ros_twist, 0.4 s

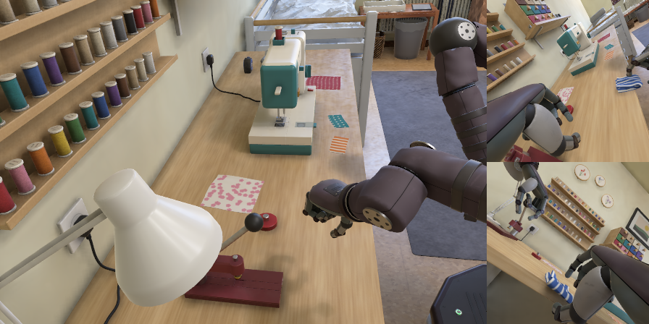R 525 22 16, 78 -3 -63, 63 -2 78, 31, tips 15 9 139, 15 75 140, 7 35 80, -9 32 70, -22 31 62. L 659 231 116, 15 -22 -96, -55 79 -26, 11, tips 15 -22 140, 16 -61 141, 7 -35 80, -9 -32 70, -22 -32 63. Camera 677 841 674, 20 -81 -55, -98 -19 -8

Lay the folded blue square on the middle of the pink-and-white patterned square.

right_twist: {linear: {x: 0.062, y: 0.000, z: 0.000}, angular: {x: 0.00, y: 0.00, z: 0.00}}
right_gripper: {position: 0.027}
right_thumb: {thumb_x: 0.000, thumb_y: 0.008, thumb_z: 0.000}
right_index: {index_x: 0.000, index_y: -0.008, index_z: 0.000}
right_middle: {middle_x: 0.000, middle_y: 0.000, middle_z: 0.000}
right_ring: {ring_x: 0.000, ring_y: 0.000, ring_z: -0.001}
right_little: {little_x: 0.002, little_y: 0.001, little_z: 0.000}
left_twist: {linear: {x: 0.000, y: 0.000, z: 0.000}, angular: {x: 0.00, y: 0.00, z: 0.00}}
left_gripper: {position: 0.011}
left_thumb: {thumb_x: 0.000, thumb_y: 0.000, thumb_z: 0.000}
left_index: {index_x: 0.000, index_y: 0.000, index_z: 0.000}
left_middle: {middle_x: 0.000, middle_y: 0.000, middle_z: 0.000}
left_ring: {ring_x: 0.000, ring_y: 0.000, ring_z: 0.000}
left_little: {little_x: 0.000, little_y: 0.000, little_z: 0.000}
